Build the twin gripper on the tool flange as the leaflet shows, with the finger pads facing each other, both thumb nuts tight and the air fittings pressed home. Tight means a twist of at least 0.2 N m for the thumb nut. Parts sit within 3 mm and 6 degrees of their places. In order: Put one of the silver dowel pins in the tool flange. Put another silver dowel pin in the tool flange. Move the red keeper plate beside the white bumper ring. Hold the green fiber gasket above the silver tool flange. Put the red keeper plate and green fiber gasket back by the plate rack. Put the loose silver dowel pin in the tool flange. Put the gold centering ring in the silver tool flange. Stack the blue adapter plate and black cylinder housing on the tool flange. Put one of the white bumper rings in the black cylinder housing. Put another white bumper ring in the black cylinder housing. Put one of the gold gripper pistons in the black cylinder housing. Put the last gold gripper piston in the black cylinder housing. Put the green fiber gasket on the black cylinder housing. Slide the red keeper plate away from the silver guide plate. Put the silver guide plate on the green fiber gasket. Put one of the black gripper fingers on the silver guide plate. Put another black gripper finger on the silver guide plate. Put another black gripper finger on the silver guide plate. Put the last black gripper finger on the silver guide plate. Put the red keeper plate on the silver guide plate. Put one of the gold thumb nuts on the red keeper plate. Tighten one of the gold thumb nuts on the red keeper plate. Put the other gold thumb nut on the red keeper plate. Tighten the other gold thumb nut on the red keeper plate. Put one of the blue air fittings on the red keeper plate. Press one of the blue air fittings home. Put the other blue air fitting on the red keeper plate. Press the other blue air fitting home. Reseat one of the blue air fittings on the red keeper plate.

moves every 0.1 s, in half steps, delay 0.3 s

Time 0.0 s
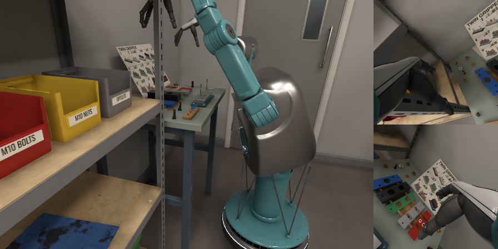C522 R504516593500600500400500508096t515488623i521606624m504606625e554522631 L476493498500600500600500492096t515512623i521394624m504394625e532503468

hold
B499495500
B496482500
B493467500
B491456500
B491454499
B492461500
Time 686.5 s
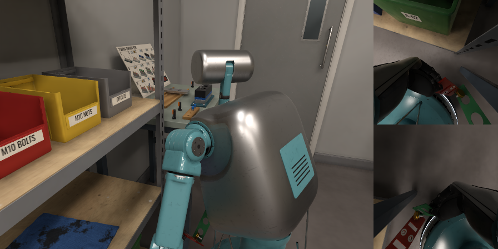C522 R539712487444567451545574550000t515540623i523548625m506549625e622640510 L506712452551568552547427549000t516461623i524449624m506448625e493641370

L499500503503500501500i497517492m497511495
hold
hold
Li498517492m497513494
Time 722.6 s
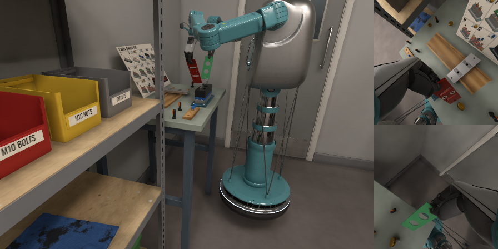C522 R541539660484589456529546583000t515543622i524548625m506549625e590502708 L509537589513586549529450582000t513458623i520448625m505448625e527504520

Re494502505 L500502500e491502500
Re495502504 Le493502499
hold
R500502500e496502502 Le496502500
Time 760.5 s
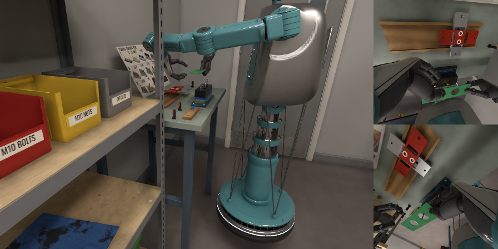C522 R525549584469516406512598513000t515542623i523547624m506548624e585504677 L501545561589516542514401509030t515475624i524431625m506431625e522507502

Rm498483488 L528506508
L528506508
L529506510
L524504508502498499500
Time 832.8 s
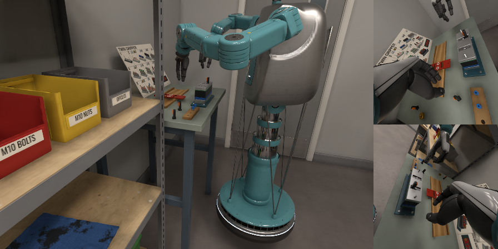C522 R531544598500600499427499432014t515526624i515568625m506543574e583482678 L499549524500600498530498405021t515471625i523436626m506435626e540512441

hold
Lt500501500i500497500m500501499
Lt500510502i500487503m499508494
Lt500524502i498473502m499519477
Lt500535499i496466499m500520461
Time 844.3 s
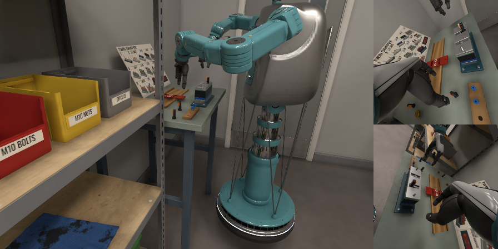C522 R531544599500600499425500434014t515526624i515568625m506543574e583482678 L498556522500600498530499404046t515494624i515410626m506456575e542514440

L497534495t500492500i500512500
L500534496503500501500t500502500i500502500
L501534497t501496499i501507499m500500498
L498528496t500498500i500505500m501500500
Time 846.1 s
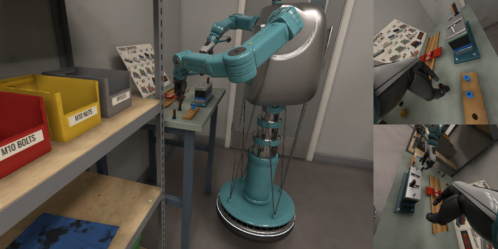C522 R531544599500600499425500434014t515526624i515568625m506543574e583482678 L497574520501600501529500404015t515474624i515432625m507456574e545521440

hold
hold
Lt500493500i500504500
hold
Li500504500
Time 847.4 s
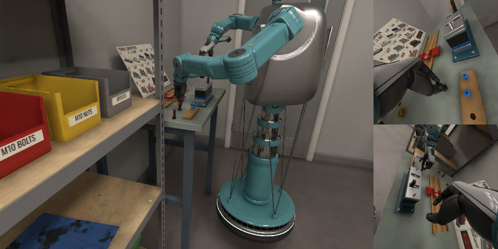C522 R531544599500600499425500434014t515526624i515568625m506543574e583482678 L497576520501600501529500404001t515464625i515440626m507456574e546522440

Li501508498m500500497
Lm500500497
Lt500492498i501509497m500500497
Lm500500497
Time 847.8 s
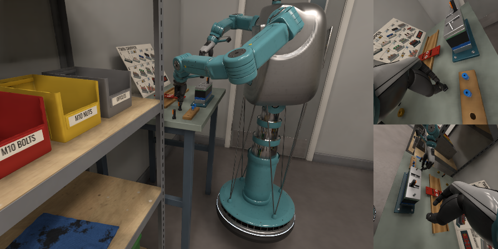C522 R531544599500600499425500434014t515526624i515568625m506543574e583482678 L497577520501600501529500404000t515462624i516440625m507456572e546522440

L500498500
L500494500m500500497
L500486500
L500478500
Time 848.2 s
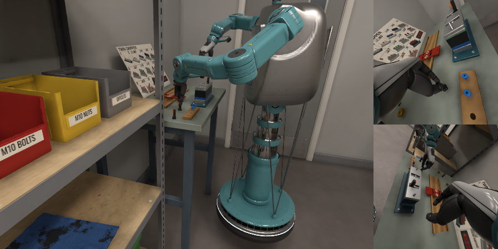C522 R531544599500600499425500434014t515526624i515568625m506543574e583482678 L497577520501600501529500404000t515463624i516441625m507456569e546522440

L500468500t501491497i501508498m500500497
L501456502
L503448505500502500500
L503444507500506500500m500499498
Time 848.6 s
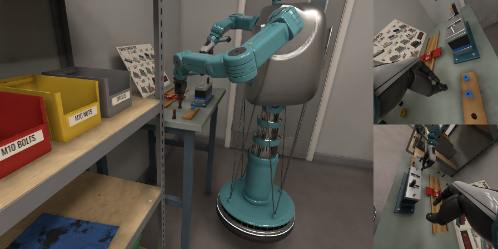C522 R531544599500600499425500434014t515526624i515568625m506543574e583482678 L497573520501600501529500404000t515463624i516441625m507456566e545521440

L509446509499512498500
L510448511499514498500e484476503
L512450516500514500500
L518452520500516500500
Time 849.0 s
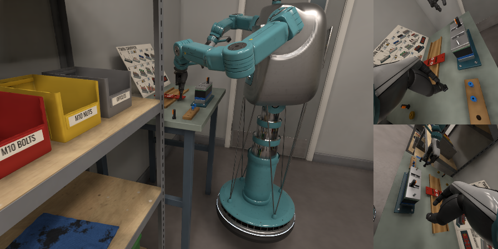C522 R531544599500600499425500434014t515526624i515568625m506543574e583482678 L498562521501600501526500403000t515462624i516440625m507455563e544518440

L523456525502516499500
L525462528502514499500
L528466531502514499500
L532472534502516499500
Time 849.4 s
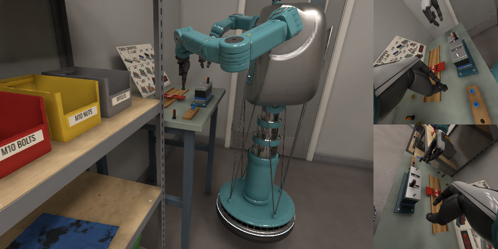C522 R531544599500600499425500434014t515526624i515568625m506543574e583482678 L502551525501600500515500401000t515462624i516440625m507455563e540513441

L535478536500516500500
L536484538499516498500
L536490538501514497500
L537494540502514499500
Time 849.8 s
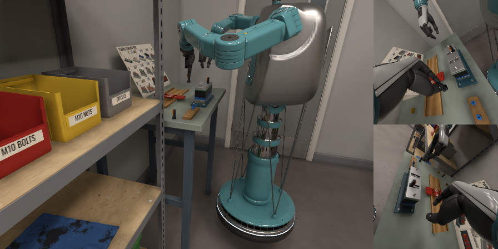C522 R531544599500600499425500434014t515526624i515568625m506543574e583482678 L509544533501600501502501400000t515462624i516440625m507455563e536512446

L537496540500516500500
L537500540500516500500t502492498
L537504540502514499500
L535508541502514499500
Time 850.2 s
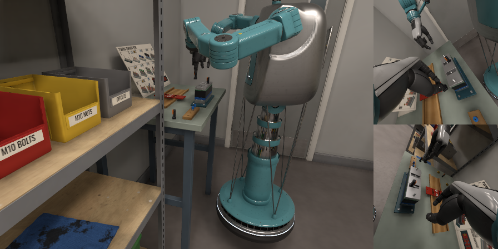C522 R531544599500600500425500434014t515526624i515568625m506543574e583482678 L516542541502600501492501400000t515462624i516440625m507455563e533512450

L534512539502516499500
L533520537502516499500
L528524531502512499500
L516524519500510500500
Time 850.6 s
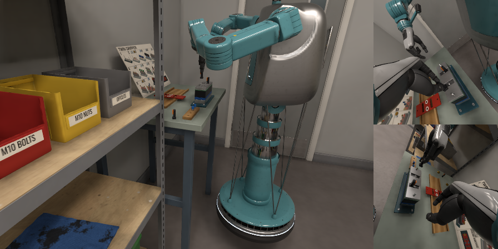C522 R531544599500600500425500434014t515526624i515568625m506543574e583482678 L524543550503600502481502402000t515463625i516440625m507455563e530514458

L508518507500506500500
hold
hold
hold
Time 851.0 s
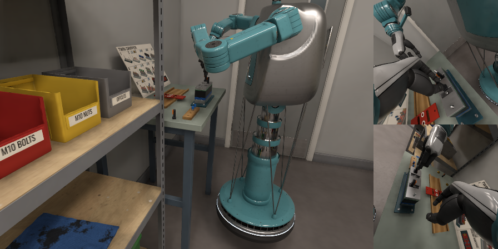C522 R531544599500600499425500434014t515526624i515568625m506543574e583482678 L529548555503600501472502404000t515463625i516440625m507455563e529518464

L500502500499502503500
L499504498499504503500
L501504497500504504500
L502508495500504504500
L501510497499502503500
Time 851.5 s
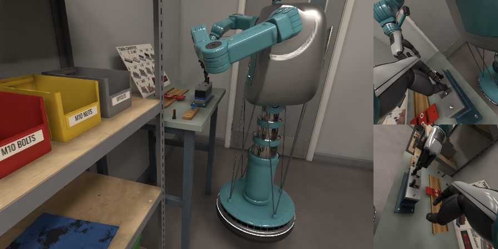C522 R531544599500600499425500434014t515526624i515568625m506543574e583482678 L529549555503600502471502404000t515463625i516440625m507455563e529518464

L499512498499502503500
L500512500
L502508499e501496497
L500504500
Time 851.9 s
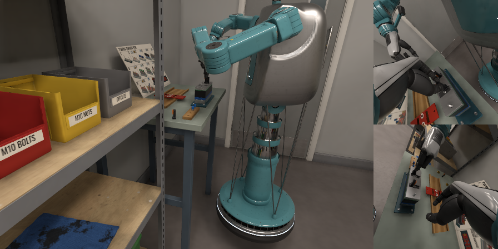C522 R531544599500600499425500434014t515526624i515568625m506543574e583482678 L529551554500600501469501405000t515463625i516440625m507455563e529519463

hold
hold
hold
hold
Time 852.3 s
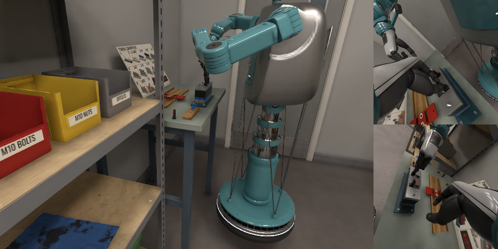C522 R531544599500600499425500434014t515526624i515568625m506543574e583482678 L529552554499600501468501405000t515463625i516440625m507455563e529519463

L502500499
L502502499
L500504500
hold
L500502500
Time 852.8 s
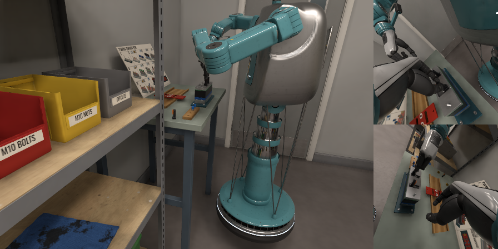C522 R531544599500600499425500434014t515526624i515568625m506543574e583482678 L529553554499600501468501405000t515463625i516440625m507455563e529519463

L500504500
hold
L500504500
hold
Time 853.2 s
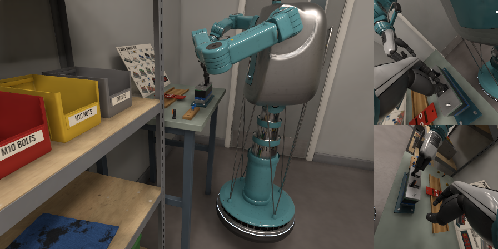C522 R531544599500600499425500434014t515526624i515568625m506543574e583482678 L529553554499600501468501405000t515463625i516440625m507455563e530519463

L500504500
hold
L500502500
hold
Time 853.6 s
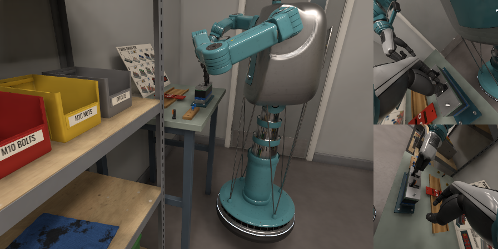C522 R531544599500600499425500434014t515526624i515568625m506543574e583482678 L529554554499600501468501405000t516463625i516440625m507455563e530519463

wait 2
L500502500t500492497
L500504500t500494498i501507498
Lt500498499i500502499
Lt500501500i500499500
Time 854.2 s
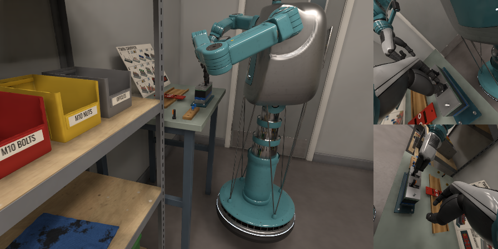C522 R531544599500600499425500434014t515526624i515568625m506543574e583482678 L529554554499600501468501405000t516463625i516440625m507455563e530520463

Li500498500
Lt501502500i500498500
Lt501502500i500498500
Lt500507500i499495500m500500502
Lt500509500i500493500
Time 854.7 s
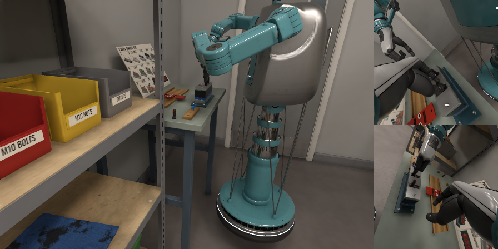C522 R531544599500600499425500434014t515526624i515568625m506543574e583482678 L529555554499600501468501405003t515464625i515439626m507455563e530520463

Li500496500m500501507
Li500498500m500503506
Lt500502500m499501508
Lm499501504
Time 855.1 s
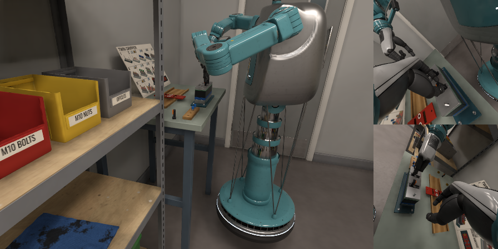C522 R531544599500600499425500434014t515526624i515568625m506543574e583482678 L529555554499600501468501405010t515470625i515434625m507455564e530520463

hold
L500496500m500500502
L500488500
L500480500m500499502
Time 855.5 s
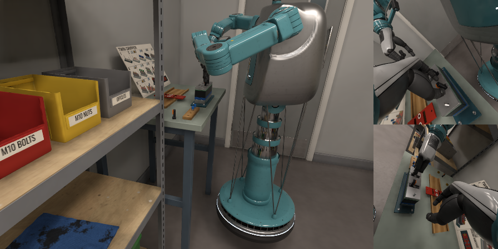C522 R531544599500600499425500434014t515526624i515568625m506543574e583482678 L529555554499600501468501405015t515474624i515432625m506457572e530520463

L500474500
L500472500
L501474502
L501484502
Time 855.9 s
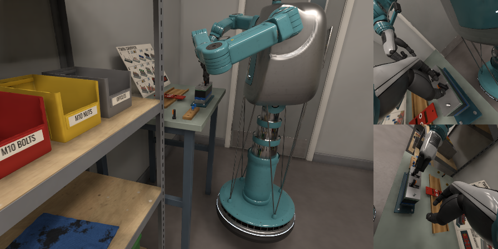C522 R531544599500600499425500434014t515526624i515568625m506543574e583482678 L529553554499600501468501405015t515474625i515432625m506457574e530519463

hold
hold
hold
L499494498500492500500
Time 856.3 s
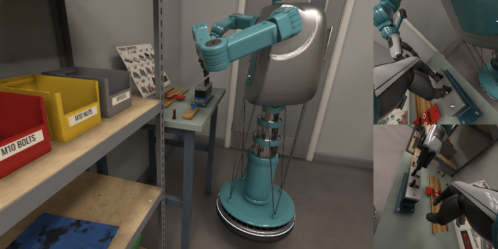C522 R531544599500600499425500434014t515526624i515568625m506543574e583482678 L529547555499600501468501405015t515474625i515432625m506457574e528516464

L496488497500482500500
L493484495500474500500
L490482489500466500500
L488482484500464500500
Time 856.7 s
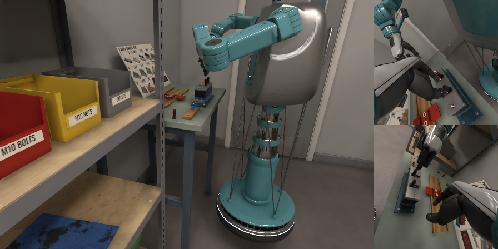C522 R531544599500600499425500434014t515526624i515568625m506543574e583482678 L529547554499600501472501404015t515474625i515432625m506457574e528516463

L484486481500464500500
L484490481500464500500
L484494481500464500500
L483494479500464500500
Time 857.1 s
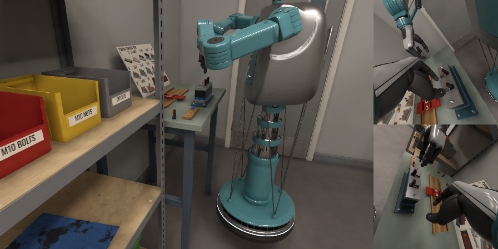C522 R531544599500600499425500434014t515526624i515568625m506543574e583482678 L526543551499600501500501400015t515474625i515432625m506457574e530514458

L483494479500464500500
L483496479500464500500
L483498479498462501500
L483498479498462501500
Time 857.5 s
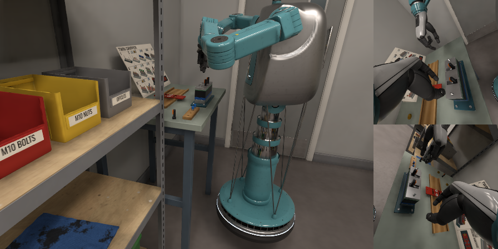C522 R531544599500600499425500434014t515526624i515568625m506543574e583482678 L523541547499600500524501403015t515474625i515432625m506457574e531514455

L482498477500464500500
L484500476500464500500e504494489
L484500476500464500500
L483500479500464500500
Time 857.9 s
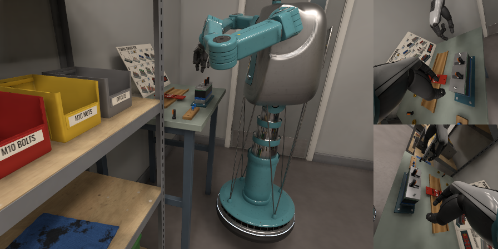C522 R531544599500600499425500434014t515526624i515568625m506543574e583482678 L520541543499600500550500413015t515474625i515432625m506457574e532513452

L483502479498464501500
L485502478498464501500
L487502477500464500500
L484502476500464500500
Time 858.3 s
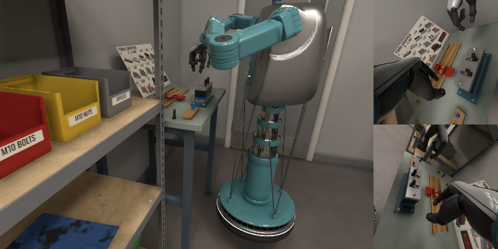C522 R531544599500600499425500434014t515526624i515568625m506543574e583482678 L515541537499600499574500433015t515474625i515432625m506457574e533513450

L484502476498464501500
L485504478498464501500
L485504478498464501500
L486504476498464501500
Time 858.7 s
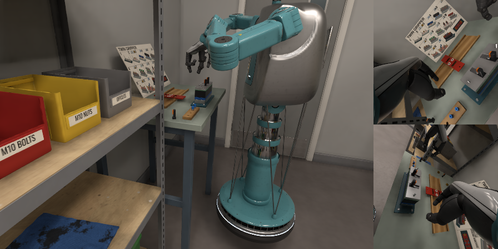C522 R531544599500600499425500434014t515526624i515568625m506543574e583482678 L512541532499600499588501453015t515474625i515432625m506457574e534514450

L487504477500464500500
L485504478501462502500e494498510
L485506478499462503500e490488507
L485506478498464501500e489482505
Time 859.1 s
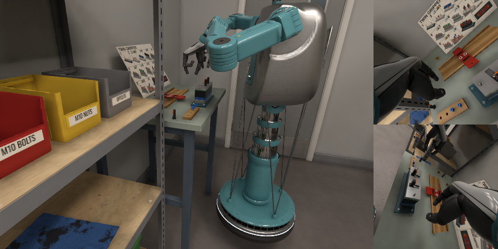C522 R531544599500600499425500434014t515526624i515568625m506543574e583482678 L509542527499600498598501479015t515474625i515432625m506457574e533515452

L487506477500464500500e491480504
L486506476500464500500e491480504
L486508476498464501500e490480507
L487508477498464501500e490480507
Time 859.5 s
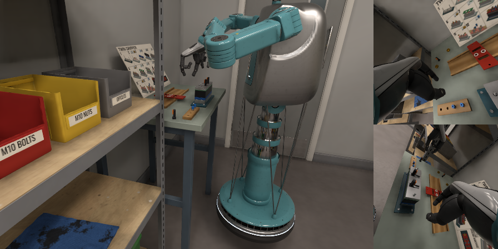C522 R531544599500600499425500434014t515526624i515568625m506543574e583482678 L506543523499600498600501507015t515474625i515432625m506457574e531513454

L488508479500464500500e489470505
L487508477500464500500e487460506
L487508477499464503500e487458506
L488508479499464503500e488462508
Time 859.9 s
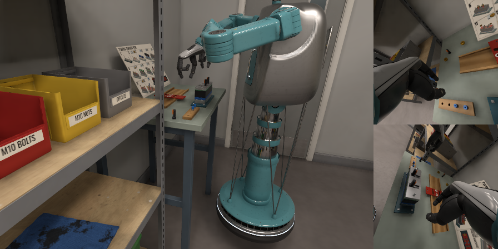C522 R531544599500600499425500434014t515526624i515568625m506543574e583482678 L503545518499600498594502534015t515474625i515432625m506457574e529509455

L490510478500464500500e491466509
L490510478500464500500e492472511
L488510479499464503500e492478511
L488512479499464503500e494482510
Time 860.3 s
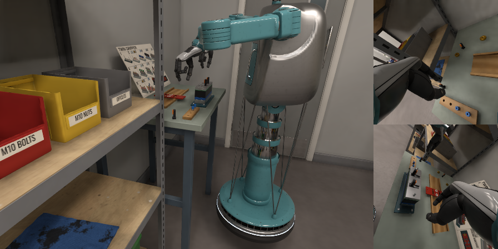C522 R531544599500600499425500434014t515526624i515568625m506543574e583482678 L500547512499600497579503561015t515474625i515432625m506457574e526498456

L490512478500464500500e495484509
L490514478500464500500e495488509
L488516479501464502500e494492512
L489516481501464502500e494492512
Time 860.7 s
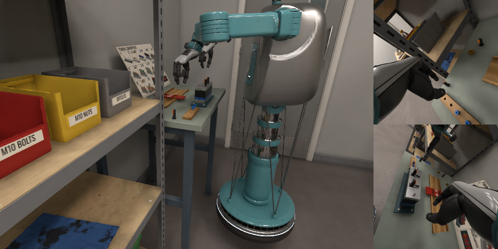C522 R531544599500600499425500434014t515526624i515568625m506543574e583482678 L498549508498600497562504578015t515474625i515432625m506457574e525495458

L490514480500462500500e496490511
R500500500 L492516479498464501500e497490512
L493518481499464503500e494490512
L491520482501464502500e494492512
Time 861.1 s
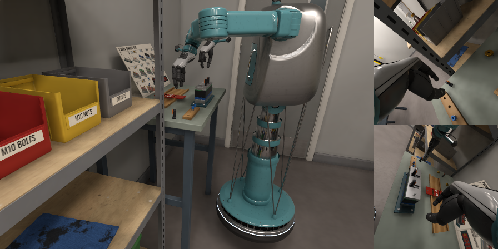C522 R531544599500600499425500434014t515526624i515568625m506543574e583482678 L496553503498600497538504592015t515474625i515432625m506457574e524493460

L491520482501466502500e496492511
L494518483501478502500
L497522484500490500500e499498503
L495524485
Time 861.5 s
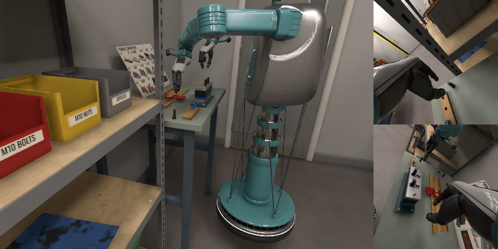C522 R531544599500600499425500434014t515526624i515568625m506543574e583482678 L494557499498600496512504599015t515474625i515432625m506457574e523491462

L494522487e500496500
L496524487500500500500
L497522488e499498503
L497520490
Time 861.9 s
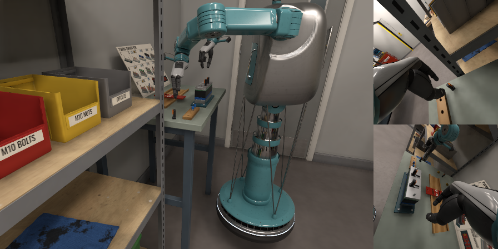C522 R531545599500600499425500434014t515526624i515568625m506543574e583482678 L493562496498600496504504600015t515474625i515432625m506457574e523490463

L497514495
hold
hold
hold
